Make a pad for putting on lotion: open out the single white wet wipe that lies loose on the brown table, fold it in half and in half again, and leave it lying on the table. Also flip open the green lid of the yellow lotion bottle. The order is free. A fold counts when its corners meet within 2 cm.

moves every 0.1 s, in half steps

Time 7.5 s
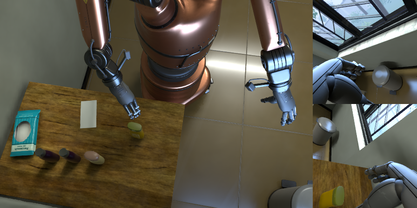C569 R472711334500600499559499419080t513490603i518589604m503590605r489590602e458603397 L591708325500600500442500582081t513510603i518411604m503411605r489410602e556626411

hold
R490502503500494500500
R474508506500486500500
R449518513500476500500
R425526519500464500500
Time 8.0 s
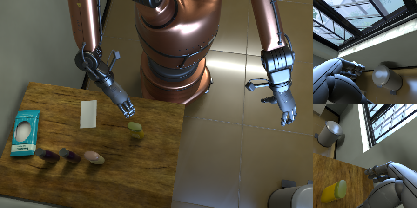C569 R464713336500600499569499428080t513490603i518589604m503590605r489590602e456604395 L591708325500600500442500582081t513510603i518411604m503411605r489410602e557626411

R408530524500456500500
R404532526500454500500
R404532526502452500500
R404532526502452500500
R402532525502454500500
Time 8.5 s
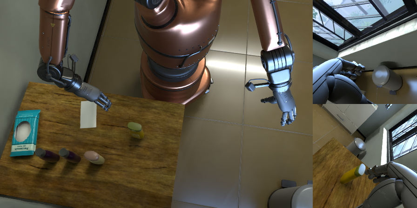C569 R437722343500600500594500465080t513490603i518589604m503590605r489590602e444616386 L591708325500600500442500582081t513510603i518411604m503411605r489410602e557626411

R402532523500454500500
R406534524500454500500
R408536524500456502500
R417548518500464502500
R431564511500476500500e475584462
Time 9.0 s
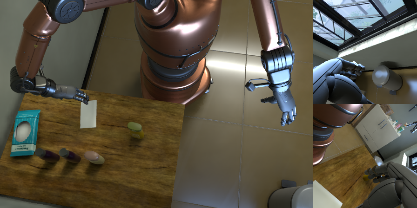C569 R413733348500600500600500503080t513490603i518589604m503590605r489590602e432635378 L591708325500600500442500582081t513510603i518411604m503411605r489410602e557626411

R446578504500488500500e485590457
R456586497e484594467
R466576500e483584479
R476554500e491560489 L500498502
R486530499500500502500
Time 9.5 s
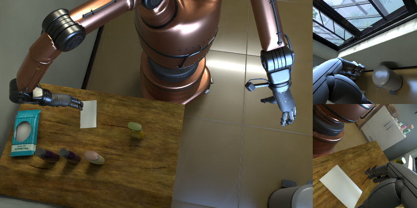C569 R403752348500600500600500506080t513490603i518589604m503590605r489590602e428657371 L591708325500600500442500582081t513510603i518411604m503411605r489410602e556626411

hold
hold
hold
hold
R502502500t500506501i500494501m500493500r500493500
R502506500t500512501i500488501m500488500r500488500
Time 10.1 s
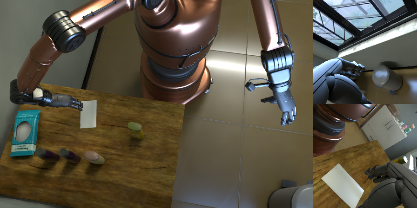C569 R403753348500600500600500506080t513490603i518589604m503590605r489590602e428659371 L591708325500600500442500582081t513510603i518411604m503411605r489410602e556626411

R504512500t500512501i500487501m500488500r500488500
R506516500500498500500t500512500i500489500m500488500r500489500
R506518500t500511500i500489500m500488500r500488500
R506518500500498500500t500504500i500499500m500495500r500494500
R506516500t500506500i500497500r500494500
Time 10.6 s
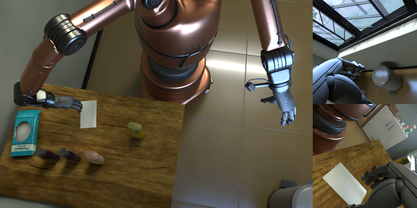C569 R404757348500600500600500507050t513508605i518570606m503570605r490570602e428662370 L591708325500600500442500582081t513510603i518411604m503411605r489410602e556626411

R508516499t500504500i500496500m500496500r500496500
R508518501500498500500i500496500m500495500
R506518500t500503500i500496500
R506518500t500504500m500499500
R506518500t500501500m500499500
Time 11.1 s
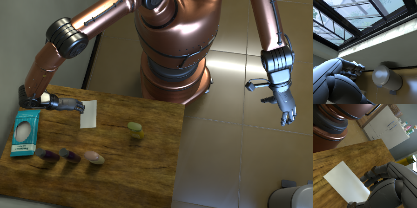C569 R406762348500600500600500508041t513512605i518567606m503566605r490566602e428665369 L591708325500600500442500582081t513510603i518411604m503411605r489410602e556626411

R508518501500498500500t500503500i500497500m500498500
R506516500t500499500i500499500m500499500
R506518500
R508520501t500499500
R510522501
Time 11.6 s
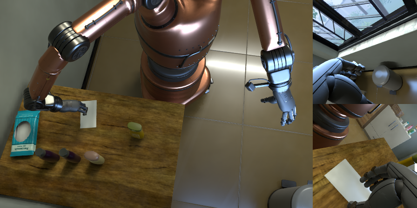C569 R408768348500600500600500509040t513513605i518565606m503565605r490566602e429668368 L591708325500600500442500582081t513510603i518411604m503411605r489410602e556626411

R510522501
R510522503
R510522503
R506520500
R504518500
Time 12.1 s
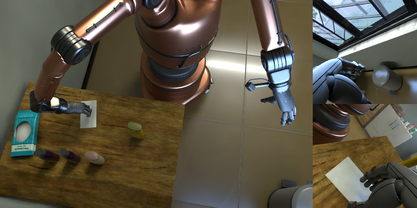C569 R410774348500600500600500509040t513513605i518565606m503565605r490566602e429672368 L591708325500600500442500582081t513510603i518411604m503411605r489410602e556626411

R502518502
R500516500
R500512500
R500508502
Rm500501500
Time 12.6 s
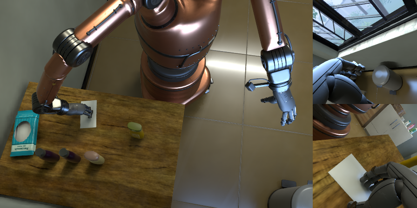C569 R411777348500600500600500509039t513513605i518565606m503565605r490566602e429676368 L591708325500600500442500582081t513510603i518411604m503411605r489410602e556626411

Ri500501500
hold
hold
R500502500500498500500
R500500500500498498500
hold
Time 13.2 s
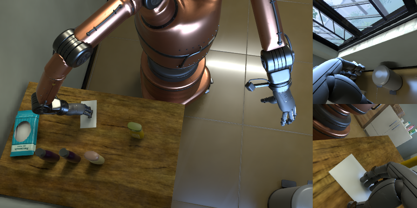C569 R411777348501600500599499510040t513513605i517565605m503565605r490566602e429677368 L591708325500600500442500582081t513510603i518411604m503411605r489410602e556626411

hold
Rt500506500i500494500m500495501r500494500
Rt500502500i500499500m500500501
Rt500507499i500496499m500498499r500494500
Rt500509498i500495499m500497499r500495500
Rt500504500i500495500m500495500r500495500
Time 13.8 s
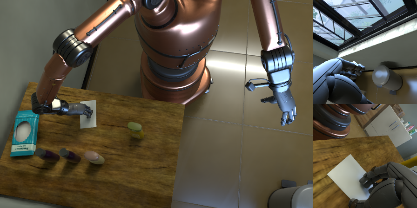C569 R411777348501600500599499510033t513518604i517562605m503563605r490560602e429677368 L591708325500600500442500582081t513510603i518411604m503411605r489410602e556626411

Rt500503501
Rt500501501i500497501m500496501
Rt500500501i500499500r500498500
Rt500504499i500497499m500498499r500496500
Rt501509498i500494499m500497499r500495500
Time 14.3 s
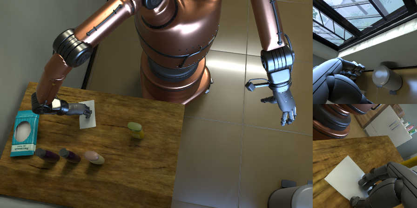C569 R411777348501600500599499510022t513522605i517557605m503558605r490555602e429676368 L591708325500600500442500582081t513510603i518411604m503411605r489410602e556626411

Rm500497499
hold
Rt500504499i500497499m500498500r500498500
Rt499501500i500499500
Rt499499500
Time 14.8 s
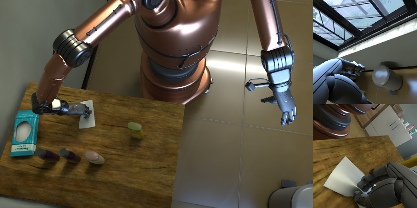C569 R411777348501600500599499510008t513531603i517551604m504554605r490550602e429677368 L591708325500600500442500582081t513510603i518411604m503411605r489410602e556626411

Rt499497501i500501501r500499500
Rr500499500
Rt500497501
Rr500499500
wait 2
Rt500505499i500498499m500498500
Rt501510497i500495498m500497499
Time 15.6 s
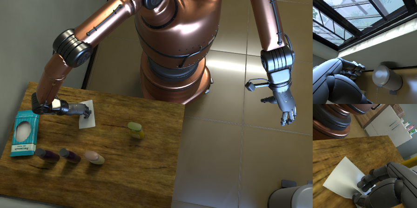C569 R411777348501600500599499510010t513529604i517550605m504553605r490548602e429677368 L591708325500600500442500582081t513510603i518411604m503411605r489410602e556626411

Rt501512496i500494498m500496499
Rr500499500
Rm500498500
Ri500497499
Ri500496499m500499500r500499500
Rt501505499
Rm500498500r500499500
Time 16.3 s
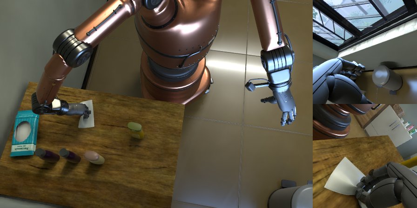C569 R411777348501600500599499510000t514536602i518547604m504550604r490547602e429677368 L591708325500600500442500582081t513510603i518411604m503411605r489410602e556626411

Rr500499500
Rt500506498i499495499m500497500r500498500
hold
Ri499494498
Rt501507498i500494498m500497499r500499500
Rt501509497i500493498r500499500
Rt502513494i500490496m500496498
Rt502514494m500495498r500499500
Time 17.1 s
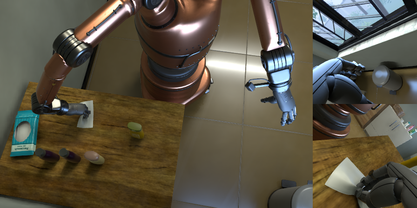C569 R411777348501600500599499510000t513536603i517547605m503549605r490545602e429676368 L591708325500600500442500582081t513510603i518411604m503411605r489410602e556626411

Ri499489496r500499500
hold
Rm501495498r500499500
Rt502515493m501495498
Ri500488495
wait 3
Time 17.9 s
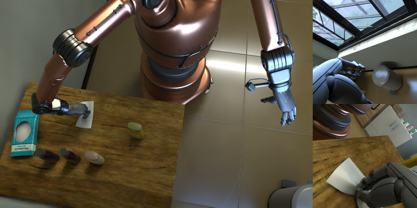C569 R411777348501600500599499510000t513536603i517547605m504548605r490543602e429676368 L591708325500600500442500582081t513510603i518411604m503411605r489410602e556626411

R502496502500500502500
R504490502500500504500
R508484501499500508500
R514478501499500512500
R522470501497500516500e517430491
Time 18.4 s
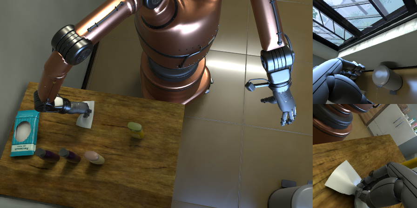C569 R412774348495600500599505510000t513536603i517547605m504548605r490543602e431669366 L591708325500600500442500582081t513510603i518411604m503411605r489410602e556626411

R524466502497500520500
R522472501499500516500
R516480503501500512500
hold
R502496500
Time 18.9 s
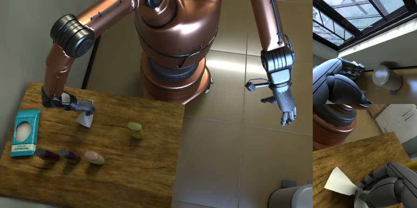C569 R416768349483598499598517510000t513536603i517547605m504548605r490543602e436655364 L591708325500600500442500582081t513510603i518411604m503411605r489410602e556626411

hold
hold
hold
R494506500500500496500t502514494i500489496
R488514499501500492500t501513494i500490496
R482524499501500484500t501512495
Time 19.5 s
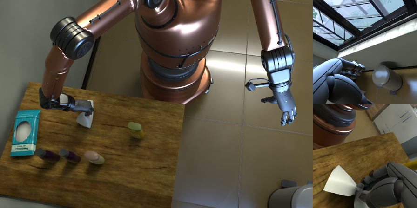C569 R415770348487599499599513510000t513536603i517547605m504548605r490543602e435659365 L591708325500600500442500582081t513510603i518411604m503411605r489410602e556626411

R478530499501500480500t501511495r500499500
R478530499501500482500t501511496i500491497m500496499
R484524499501500484500t501510496
R490516501501500488500i500492497
R494510502500500494500t501510496
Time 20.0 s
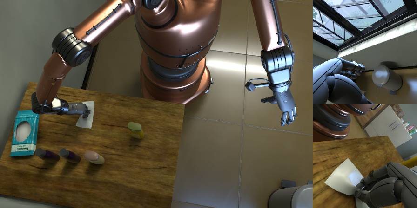C569 R411776348502600501599498510000t513536603i517547605m503547605r490542602e429675368 L591708325500600500442500582081t513510603i518411604m503411605r489410602e556626411

Rt500504498i500497498m500500499r499505500
Rt500491501i501506500m500508500r499513501
R500500500t499483501i501513500m500513500r500516500
Rt499481502i501514501r501512500
Rt499487501i500509500r501508499
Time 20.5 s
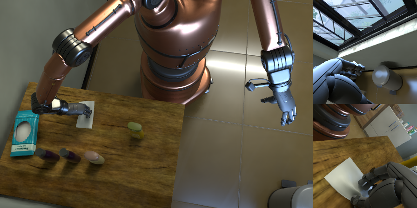C569 R411777348502600500599498510025t513521604i518559605m503559605r490557603e429677368 L591708325500600500442500582081t513510603i518411604m503411605r489410602e556626411

Rt500495500r500505500
Rr500503500
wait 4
R502500500t500502500m500499500r500498500
R506500500t500506500i500497500m500498500r500496500
R508500501t500501500i500500501m500499500r500495500
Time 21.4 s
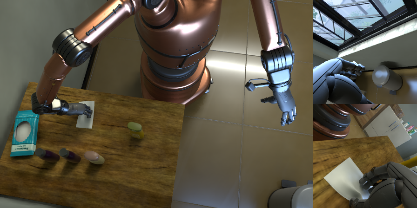C569 R411777348502600500599498510028t513519604i518560605m503560605r490560602e429676368 L591708325500600500442500582081t513510603i518411604m503411605r489410602e556626411

R508500501t500504500i500497500m500498500r500495500
R506500500t500499500i501500500m500499500r500496500
R506500500t500504499i500497499
Rt501508498i500495499m500498499
Rt501511498i499494499m500497499
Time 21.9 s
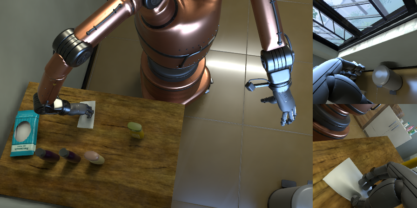C569 R413777348502600500599498510020t513525603i518557605m503558605r490554602e429675368 L591708325500600500442500582081t513510603i518411604m503411605r489410602e556626411

Rr500499500
Rm500497500r500498500
Rt500503499i500498500m500497500r500497500
Rt499491502i501503501m500500501r500502500
hold
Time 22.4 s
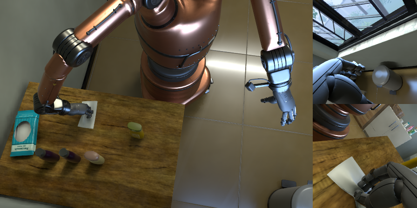C569 R413777348502600500599498510008t514532602i517552604m504553604r490552602e429675368 L591708325500600500442500582081t513510603i518411604m503411605r489410602e556626411

R500500502500500496500
R500502502r500502500
hold
Rt500498501
R500500500
hold
Rt500498501
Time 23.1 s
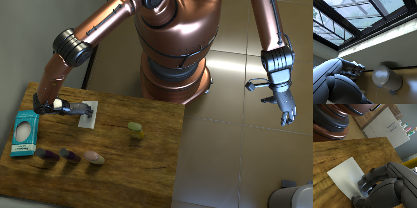C569 R413777348504600501599496510017t512525605i518555605m503555605r490556602e429676368 L591708325500600500442500582081t513510603i518411604m503411605r489410602e556626411

hold
Rt500497501
Rt501488500i500508500m500509500r500508500
R498504500t501483500i500511500m500511500r500510500
R498504500500500502500t501482499r500509500
Rt500485499
Rt500489499
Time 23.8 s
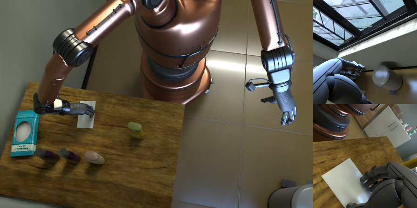C569 R413777348503600501599497510044t513509604i518566605m503565605r490565603e429676368 L591708325500600500442500582081t513510603i518411604m503411605r489410602e556626411

R500504500
Rt500506501i499497500m500499500r500495500
Rt500515500i499493500m500497500
Rt501521498i499490499m500496499
Rt501519497
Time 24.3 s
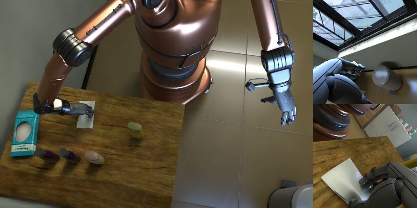C569 R412777348502600500599498510032t513517604i517560605m503563605r490561603e429676368 L591708325500600500442500582081t513510603i518411604m503411605r489410602e556626411

Rt501512498i500494499m500495499r500496500
Rt500502500i500497500m500496500r500494500
Rt499497502i500499501m500497501r500494500
Rt499495502r500495500
Rm500498500r500496500
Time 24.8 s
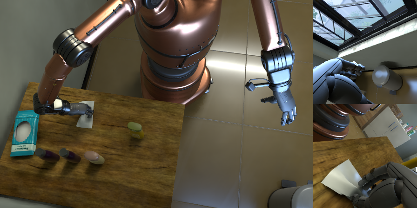C569 R413777348503600501599497510019t513525603i517555605m504558605r490554603e429676368 L591708325500600500442500582081t513510603i518411604m503411605r489410602e556626411

Rm500498500r500496500
hold
R498500500
R498498500t499497501
R500496500m500499501
